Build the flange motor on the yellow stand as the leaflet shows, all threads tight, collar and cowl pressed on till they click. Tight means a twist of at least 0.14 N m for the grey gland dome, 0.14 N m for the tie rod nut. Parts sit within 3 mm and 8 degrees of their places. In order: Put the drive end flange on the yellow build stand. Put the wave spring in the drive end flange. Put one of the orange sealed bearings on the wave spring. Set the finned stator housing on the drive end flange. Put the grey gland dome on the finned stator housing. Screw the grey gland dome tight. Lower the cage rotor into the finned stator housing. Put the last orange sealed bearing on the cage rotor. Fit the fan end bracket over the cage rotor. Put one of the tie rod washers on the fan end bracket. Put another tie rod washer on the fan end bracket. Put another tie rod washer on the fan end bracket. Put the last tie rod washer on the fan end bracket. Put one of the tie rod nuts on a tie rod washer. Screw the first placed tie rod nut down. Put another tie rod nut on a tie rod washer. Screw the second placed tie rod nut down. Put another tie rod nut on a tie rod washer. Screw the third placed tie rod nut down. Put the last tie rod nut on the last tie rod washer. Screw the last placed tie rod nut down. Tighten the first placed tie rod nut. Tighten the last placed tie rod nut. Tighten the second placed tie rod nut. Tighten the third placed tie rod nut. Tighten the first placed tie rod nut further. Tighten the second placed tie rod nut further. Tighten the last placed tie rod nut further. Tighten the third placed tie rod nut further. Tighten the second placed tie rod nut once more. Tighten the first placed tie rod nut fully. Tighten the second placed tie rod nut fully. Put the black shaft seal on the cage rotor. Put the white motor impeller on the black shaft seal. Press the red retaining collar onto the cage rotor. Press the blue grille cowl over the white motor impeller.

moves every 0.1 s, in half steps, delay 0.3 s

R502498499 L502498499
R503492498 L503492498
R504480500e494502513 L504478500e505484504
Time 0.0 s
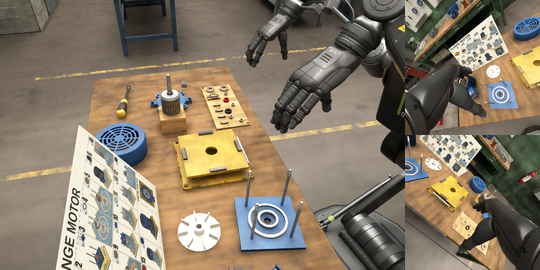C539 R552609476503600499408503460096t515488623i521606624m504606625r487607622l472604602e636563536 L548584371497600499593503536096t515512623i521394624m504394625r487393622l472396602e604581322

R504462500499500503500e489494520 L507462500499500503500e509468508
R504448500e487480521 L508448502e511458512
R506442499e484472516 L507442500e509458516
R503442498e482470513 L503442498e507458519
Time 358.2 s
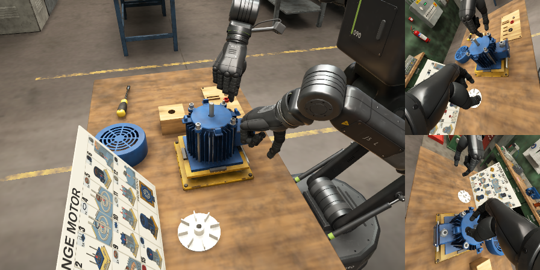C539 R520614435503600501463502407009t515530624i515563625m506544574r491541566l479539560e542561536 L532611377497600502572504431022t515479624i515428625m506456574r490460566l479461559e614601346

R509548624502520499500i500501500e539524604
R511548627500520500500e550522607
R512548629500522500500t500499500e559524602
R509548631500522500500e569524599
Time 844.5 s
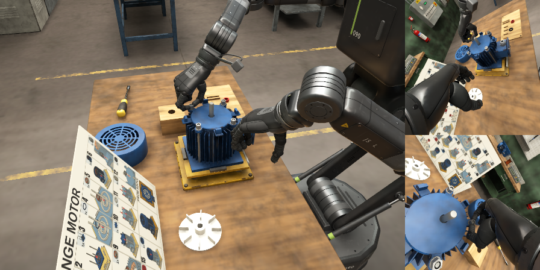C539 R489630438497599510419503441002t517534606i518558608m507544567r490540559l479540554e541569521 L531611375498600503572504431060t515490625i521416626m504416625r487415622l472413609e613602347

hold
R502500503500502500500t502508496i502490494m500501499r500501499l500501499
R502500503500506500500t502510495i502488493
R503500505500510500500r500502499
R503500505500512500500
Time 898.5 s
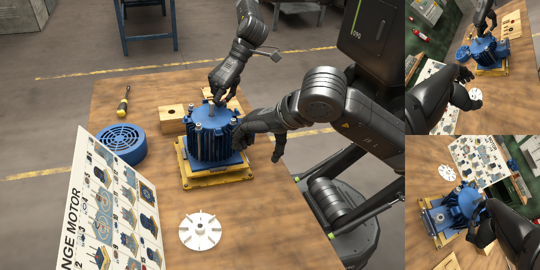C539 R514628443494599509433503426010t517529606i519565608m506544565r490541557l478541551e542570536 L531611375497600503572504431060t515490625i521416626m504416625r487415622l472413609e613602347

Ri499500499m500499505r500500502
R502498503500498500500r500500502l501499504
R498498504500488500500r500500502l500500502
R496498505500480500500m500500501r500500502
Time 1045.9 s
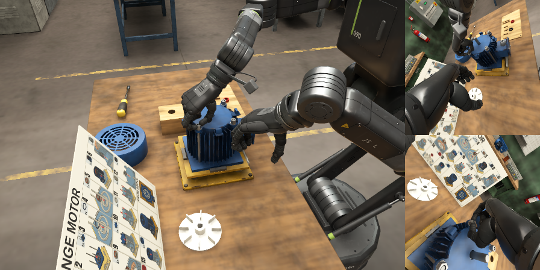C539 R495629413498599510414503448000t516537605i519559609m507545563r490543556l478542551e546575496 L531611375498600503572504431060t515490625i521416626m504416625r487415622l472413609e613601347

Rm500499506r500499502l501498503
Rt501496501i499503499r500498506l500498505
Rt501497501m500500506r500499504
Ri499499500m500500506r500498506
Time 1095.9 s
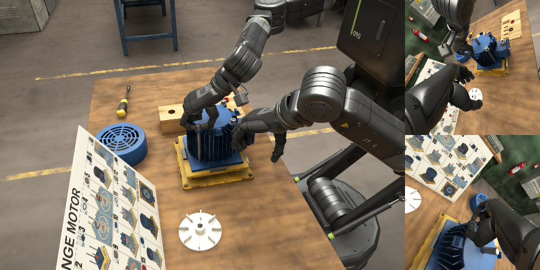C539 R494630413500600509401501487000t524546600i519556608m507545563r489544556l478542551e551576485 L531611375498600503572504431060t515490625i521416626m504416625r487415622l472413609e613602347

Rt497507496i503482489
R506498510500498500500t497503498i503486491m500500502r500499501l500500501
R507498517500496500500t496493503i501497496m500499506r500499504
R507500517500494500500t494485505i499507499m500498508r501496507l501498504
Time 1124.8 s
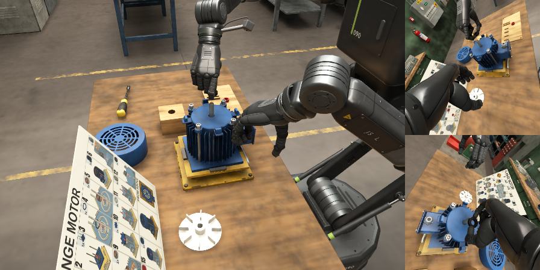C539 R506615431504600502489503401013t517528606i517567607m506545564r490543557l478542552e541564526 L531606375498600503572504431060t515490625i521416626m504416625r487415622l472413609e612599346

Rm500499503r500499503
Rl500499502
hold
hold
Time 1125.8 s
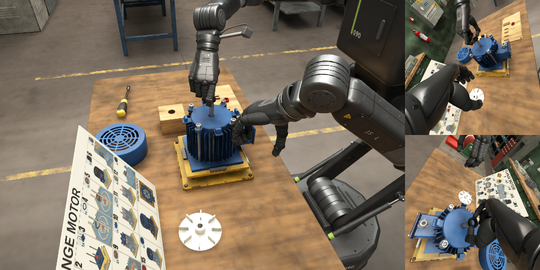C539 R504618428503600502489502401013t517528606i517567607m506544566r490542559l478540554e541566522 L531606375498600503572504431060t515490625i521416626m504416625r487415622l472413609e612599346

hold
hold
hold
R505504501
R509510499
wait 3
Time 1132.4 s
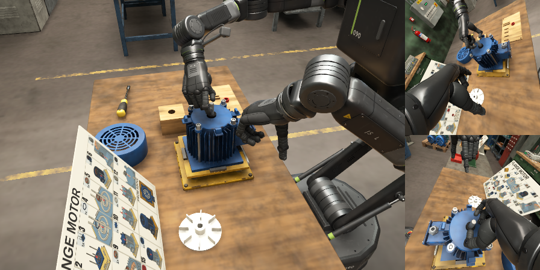C539 R506622428537593497490501401024t517519606i517574607m506544574r490540566l479539560e542575513 L531606375497600503572504431069t515509624i516396624m506455584r490458582l478460584e612599346

hold
hold
hold
hold
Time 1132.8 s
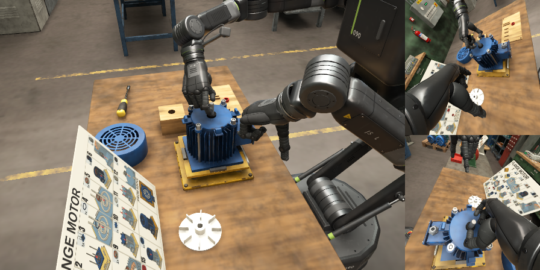C539 R506622428537593497490501401024t517519606i517574607m506544574r490540566l479539560e542575513 L531606375497600503572504431071t515512623i515397624m506456575r490460567l478461560e612599346

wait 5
R501480509501502502500 L489516497500496500500t500497501i500499500
R500464521 L473536493500492500500t500492502i500502501
R503460537501504506500 L450564489500488500500t500491501i500504500
R507470556501506509500 L434580485498484501500t500490501i500507501
R510478577503510512500e501476601 L428592484498482501500t500493500i500508499
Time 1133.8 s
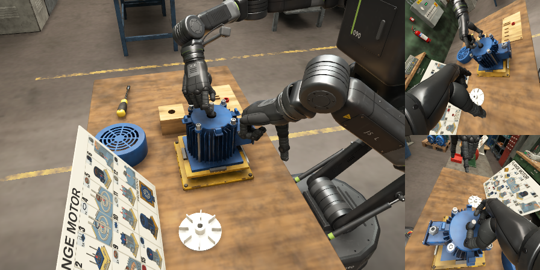C539 R506620428536593497489501401024t517519606i517574607m506544574r490540566l479539560e541573515 L530608374498600503573504432069t515511623i515398625m506456575r490460566l479461560e611600347

R512480592504512514500e508472611 L431592480498482501500t500494500
R513480610505514516500e520470622 L432594474498482501500t500491500i500502498
R510480621505516520500e531472625 L430590471499482503500t500489500i500505499
R510482626507516519500e539478620 L433584472499482503500t500489500i500511500
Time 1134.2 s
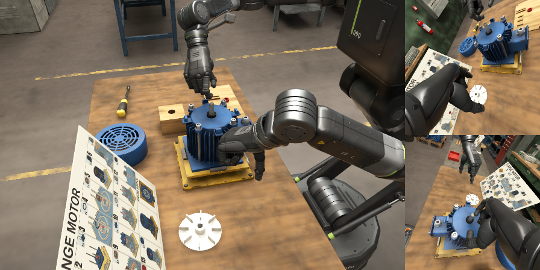C539 R506616438530595497485501401024t517519606i517574607m506544574r490540566l479539560e541570528 L518623371498600503579503439054t515500625i515408627m506456574r490460566l479461560e607604352

R511480627507516519500e548480615 L436582472499482503500t500490500i500512500
R512484620508514518500e553482601 L450566481498486501500t500491500i500512500e456498539
R512484609507512517500e554484586 L463542489498490501500t501492499i501509499m500500499r500499499l500500499
R509486580505510513500 L481514495t500502500i500501500m500501500r500499500
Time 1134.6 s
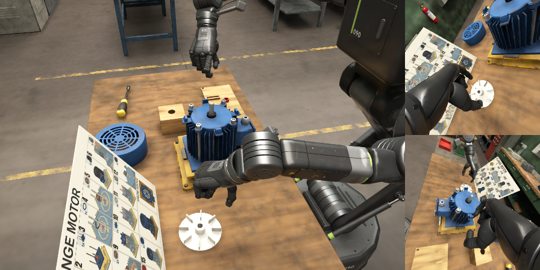C539 R508612465515599498472502404024t517519606i517574607m506544574r490540566l479539560e549563560 L502644365498600503587503451036t515488625i515417625m506456574r490460566l479461560e596608362

R507496552504506507500 Lt500499500i500501500
R504496523504502502500 Lt500491499i500510499m500500499r500500499
R501496506503500501500 Lt502475494i503525494m500500497r500500497l501499498
Lt500497500i500502500m500499500r500500501l501500500
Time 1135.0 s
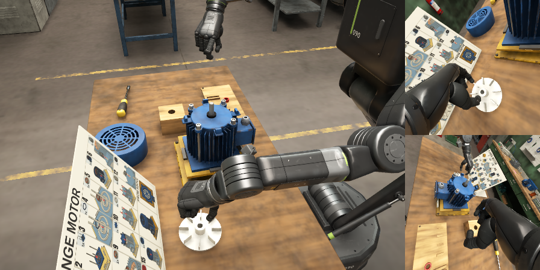C539 R509609485504600500464502407024t517519606i517574607m506544574r490540566l479539560e559561575 L496653363498600502590503456026t515482624i516426625m506457574r490460566l478461559e591606366

Lt500508502i499490502
Lt499514503m500500502r500500502
R503498501 Ll500500501
L503498501
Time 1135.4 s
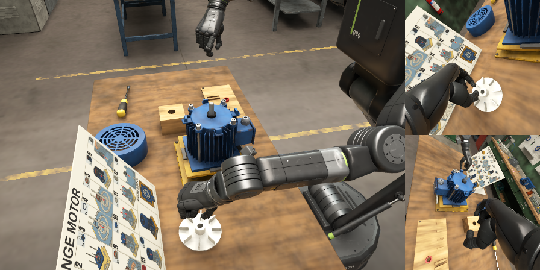C539 R508609487503600502463503407024t517519606i517574607m506544574r490540566l479539560e559561575 L496653362497600502590503456002t516466621i517442622m506457572r490459564l479461558e591606366

hold
R502500499
R503500498 L502498499
hold
hold
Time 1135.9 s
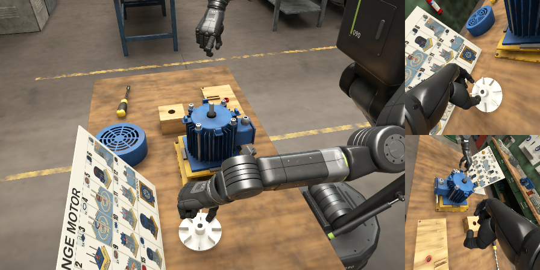C539 R508609487503600502464503407024t517519606i517574607m506544574r490540566l479539560e559561575 L496653362497600502590503456023t515480624i515427626m506457574r490460566l479461560e591606366

hold
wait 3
L501516502500498500500
L499534503
L502550503500498500500
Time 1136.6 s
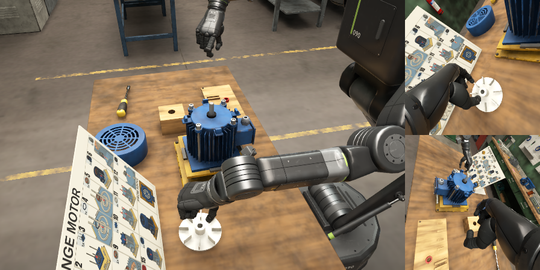C539 R509609486503600502464503407024t517519606i517574607m506544574r490540566l479539560e559561575 L496653362497600502590503456023t515480624i515427626m506457574r490460566l479461560e591606366

L504552502
L505544501498498501500
L503528501
L502512499
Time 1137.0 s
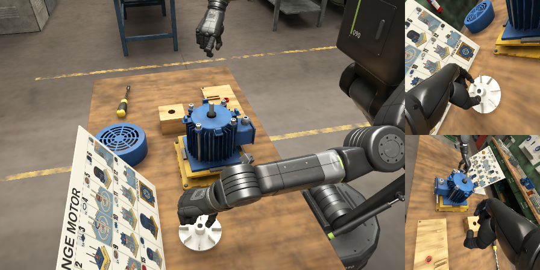C539 R509609487503600502464503407024t517519606i517574607m506544574r490540566l479539560e559561575 L496660363497600502590503457023t515480624i515427626m506457574r490460566l479461560e590607368

hold
L501498502
Lt500496500i500503500
Lt500494500i500509500
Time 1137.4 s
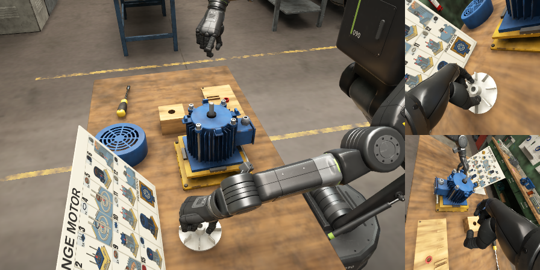C539 R509609486503600502464503407024t517519606i517574607m506544574r490540566l479539560e559561575 L496666363497600501591503458023t515480624i515427626m506457574r490460566l479461560e590609370

Li500506500
Lt500495500i500506500
Lt500498500i500505500
Lt500495499i500507499m500500499r500500499l500500499
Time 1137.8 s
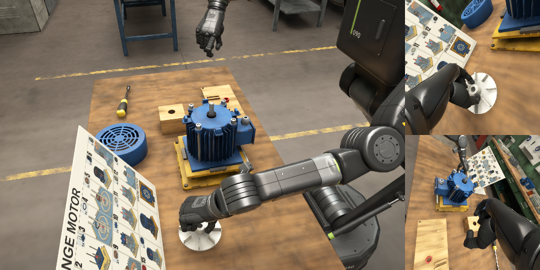C539 R509609487503600502464503407024t517519606i517574607m506544574r490540566l479539560e559561575 L496666363497600501590503458015t515475625i516433626m506457574r490460566l479461560e590609370

Lt501490497i501511496m500500497r500500497l500500498
Lt501485496i502514495l501500497
Lm500500497r500500497
L503496501t501484496i502514496m500500497r500500497l501499497
Lm500500497r500500497
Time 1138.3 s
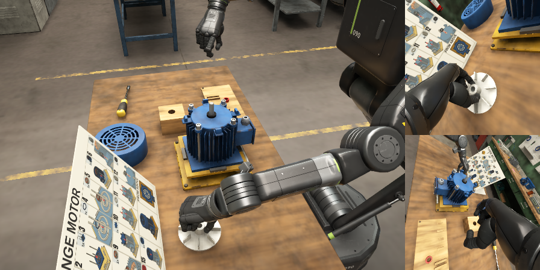C539 R509609486503600502464503407024t517519606i517574607m506544574r490540566l479539560e559561575 L496666363497600501590503458013t515474624i515436625m506456572r490460564l479461558e590609370

Lm500500497r500500497l500500498
Lt501485496m500500497r500500497l500500498
hold
Lm500500497r500499497l500499498
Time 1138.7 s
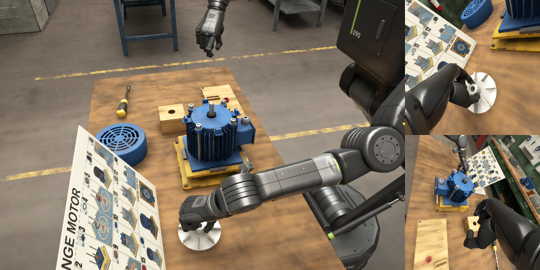C539 R509609486503600502464503407024t517519606i517574607m506544574r490540566l479539560e559561575 L496666363497600501590503458012t515473624i515436625m506456567r490460560l479461554e590609370

hold
hold
Lm500499498r499499499l500499499
hold
L501496502
Lr500499499l500499499
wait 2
L504472500
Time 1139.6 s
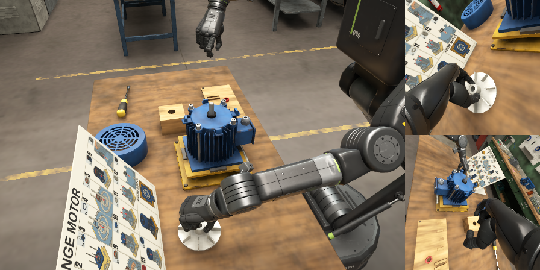C539 R509609486503600502464503407024t517519606i517574607m506544574r490540566l479539560e559561575 L496666363497600501590503458013t515473624i515436625m507455563r490458556l478458551e590609370

L504444500
L503406498
L502382499
L502364496
L505364497
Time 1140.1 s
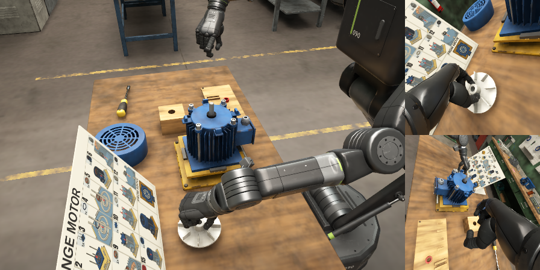C539 R509609486503600502464503407024t517519606i517574607m506544574r490540566l479539560e559561575 L496659363497600501590503458013t515473624i515436625m507455563r490457556l478458551e592608367

L504362507502498499500
L504366528502496499500
L510382561502494499500e491468492
L516400592500492500500
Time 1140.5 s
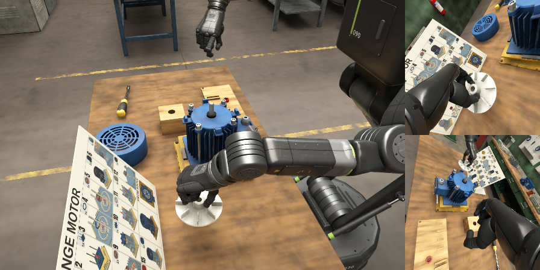C539 R509609486503600502464503407024t517519606i517574607m506544574r490540566l479539560e559561575 L496632362497600501591503458013t515473624i515436625m507455563r490457556l478458551e591600361

L523430620500488500500
L524452634500486500500
L523472639502486499500
L519480625502488499500
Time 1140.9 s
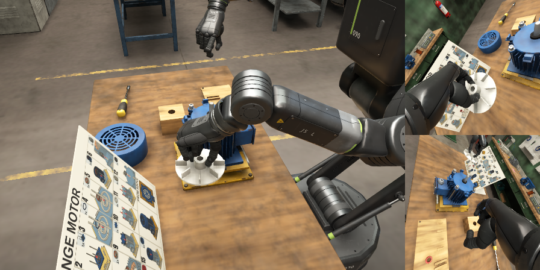C539 R509610486504600502464503407024t517519606i517574607m506544574r490540566l479539560e559561575 L498611373497600501592504461013t515473624i515436625m507455563r490457556l478458551e590596360

L516488599502490499500
L512488576500492500500
L510492561500494500500
L510492557500496500500
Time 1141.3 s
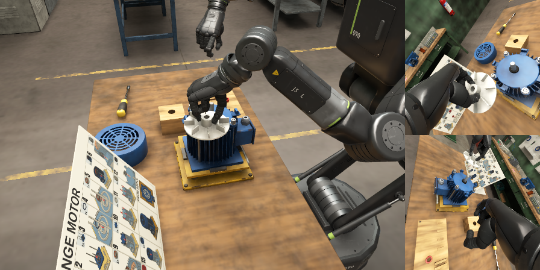C539 R509609487503600502464503407024t517519606i517574607m506544574r490540566l479539560e559561575 L502604403496600501596504471013t515473624i515436625m507455563r490457556l478458551e585599368

L510494554502496499500
L509494552500494500500
L509498552500494500500
L509502552500496500500
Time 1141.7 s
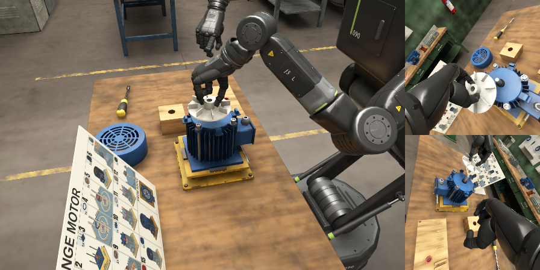C539 R509609487503600502464503407024t517519606i517574607m506544574r490540566l479539560e559561575 L504603416496600501597504476013t515473624i515436625m507455563r490457556l478458551e581599373

L508512542500496500500
L504522528
L503516512
hold
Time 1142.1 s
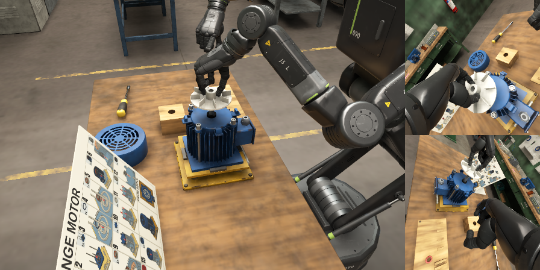C539 R509609487503600502464503407024t517519606i517574607m506544574r490540566l479539560e559561575 L505603427497600501598503479013t515473624i515436625m507455563r490457556l478458551e578600379

hold
hold
hold
L502498496
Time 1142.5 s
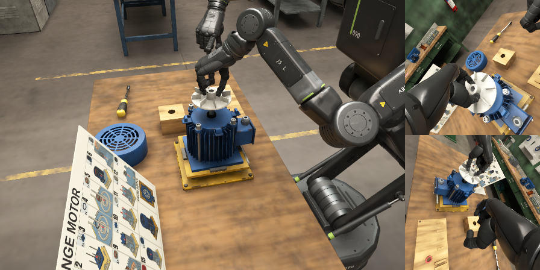C539 R509609487503600502464503407024t517519606i517574607m506544574r490540566l479539560e559561575 L505606430497600501598503480013t515473624i515436625m507455563r490457556l478458551e578601380

hold
hold
hold
hold
hold
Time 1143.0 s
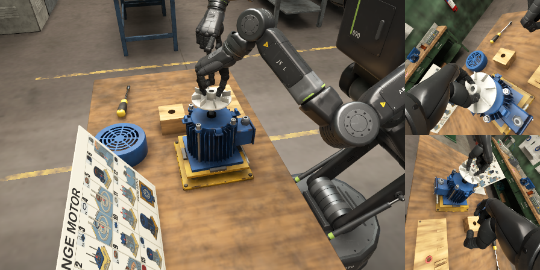C539 R509609487503600502464503407024t517519606i517574607m506544574r490540566l479539560e559561575 L505606429497600501598503480013t515473624i515436625m507455563r490457556l478458551e579601380

hold
L501508497
L500518496
L501516495
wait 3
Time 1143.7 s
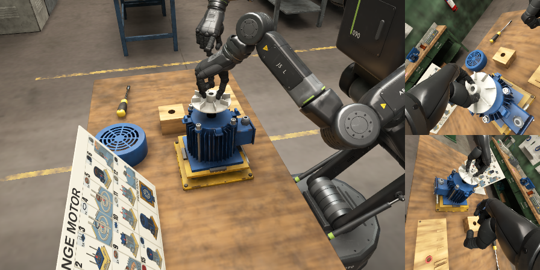C539 R509609487503600502464503407024t517519606i517574607m506544574r490540566l479539560e559561575 L505609429497600501598503480013t515473624i515436625m507455563r490457556l478458551e579603379

hold
L502502499
L501504497
L502506496
L503506498
hold
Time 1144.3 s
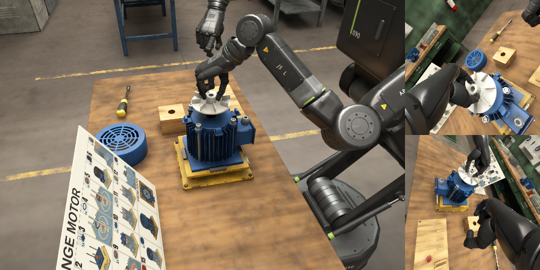C539 R509609487503600502464503407024t517519606i517574607m506544574r490540566l479539560e559561575 L505610429497600501598503480013t515473624i515436625m507455563r490457556l478458551e580603379

L502500499
hold
hold
hold
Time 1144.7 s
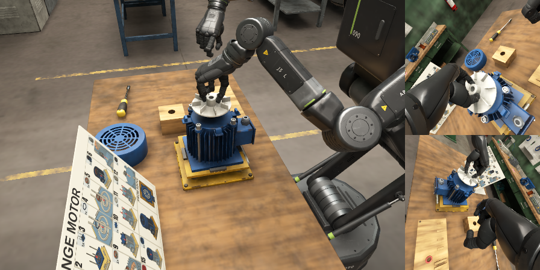C539 R509609487503600502464503407024t517519606i517574607m506544574r490540566l479539560e559561575 L505611429497600501598503480013t515473624i515436625m507455563r490457556l478458551e580604379

L502510499
L502522499
L501528497
L500526496501498502500
L500522496
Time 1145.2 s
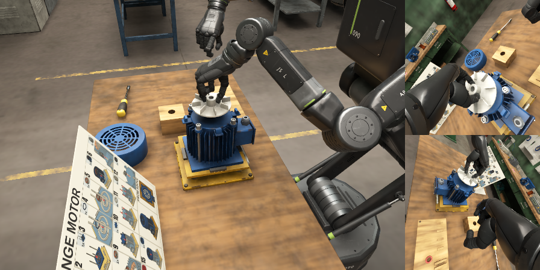C539 R509609487503600502464503407024t517519606i517574607m506544574r490540566l479539560e559561575 L505613429497600500598503480013t515473624i515436625m507455563r490457556l478458551e581605379

L501514497t499485496r500499500
L499506498500500500500
hold
hold
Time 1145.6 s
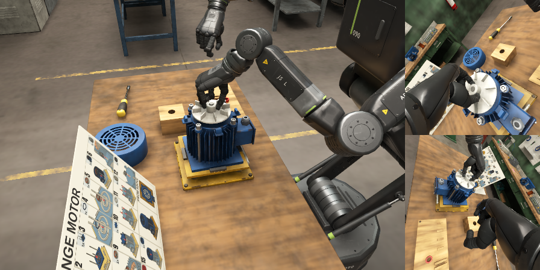C539 R509609487503600502464503407024t517519606i517574607m506544574r490540566l479539560e559561575 L505617429496600501598504481013t515474624i515436625m507455563r490457556l478458551e582607379

hold
L502498499
hold
hold
hold
